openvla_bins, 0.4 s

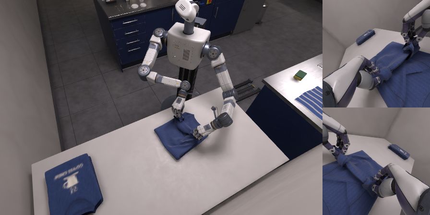R 139 57 1293, 9 78 62, -59 54 -60, 2, tips 17 40 123, 21 57 125, 4 58 125, -12 53 122, -27 54 109. L 250 178 1205, -21 51 83, 93 -15 33, 2, tips 17 -42 122, 21 -58 125, 4 -58 124, -12 -55 122, -27 -56 109. Base. Camera 1183, 0 -59 -81

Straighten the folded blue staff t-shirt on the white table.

135 133 145 116 127 133 0 128 129 128 128 127 128 128 128 128 128 127 128 128 128 128 136 133 144 125 120 132 0 128 128 128 128 128 128 128 128 128 128 128 128 128 128 128 128 128 128
